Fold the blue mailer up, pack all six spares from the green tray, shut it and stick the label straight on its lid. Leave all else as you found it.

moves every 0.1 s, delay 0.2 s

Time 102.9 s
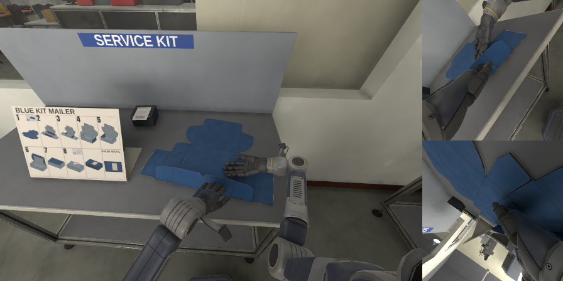C545 R521626363412457522460590517027t555604574i527642599m505651605r482645596l460621588e549629274 L498646313499600499453499412029t555396574i527357597m507348604r482355597l460377586e442633240

Rm501520466
Rm501520466
Lm498498497
Rm501520466 L500502502
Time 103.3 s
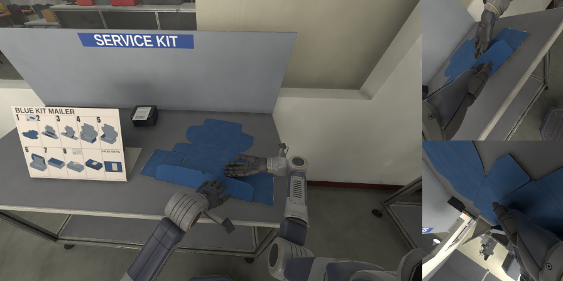C545 R521626363412458522460590517027t555604574i527642599m505650605r482645597l460621588e549629273 L499646314498600496455496411031t555396574i527357597m503345599r482355597l460377586e443633244

Lm499500501
Rm501520467 Lm499501502
Rm501520468 Lm499499499
Rm501519469 L499502500m499500500
L498500496500500500500
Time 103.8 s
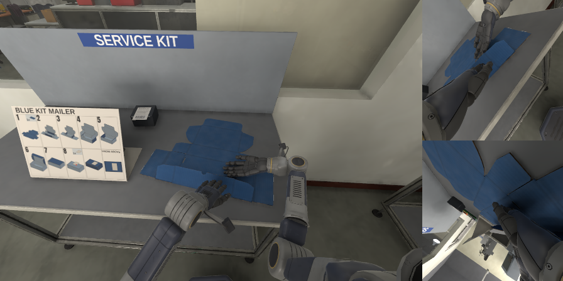C545 R521626363412458522460590517027t555604574i527642599m505650604r482646597l460621588e549629274 L499646315498600497455496411031t555396574i527357597m503345600r482355597l460377586e443633244

Rr501500500 L497498492501500500500m500501501
Rm501518470r500500499 L496496487m500502502
Rm501519469r500500499 L495496484500500499500
Rm501519469r500501500 L496497483500499499500m500502502
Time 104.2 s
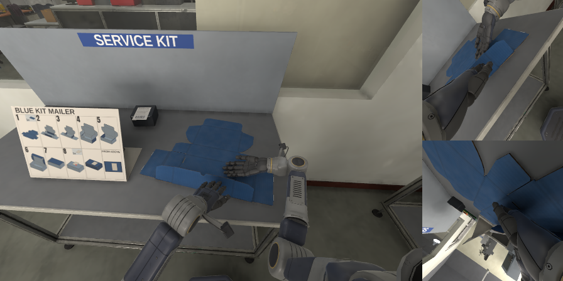C545 R521626363412457522460590516027t555604574i527642599m504650606r482645597l460621588e549629273 L498645312499600498455498411031t555396574i527357597m503345599r482355597l460377586e442633241

Rm501519468r500499501l500499501 L496498483500498500500m500501502
Rm501520465r500501500l500502497 L497499482500498500500m500501502
Rm501520466 L497500484
R499511499m501521464 L497500488500499500500m501500500
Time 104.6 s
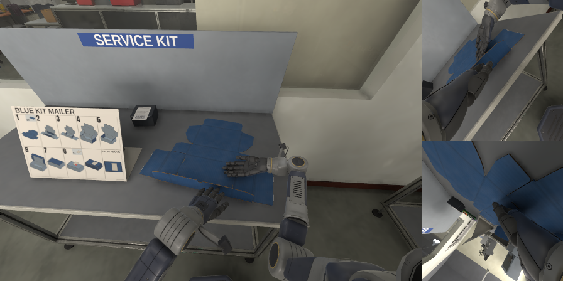C545 R521626363412458522461590516027t555604574i527642599m504650606r482644598l461620589e549629273 L496643304500600499457499410030t555396574i527357597m504347602r482355597l460377586e440633233

L498500493m501499499
Rm501520465 L499500497
L500500500500500500500
Rr500501498
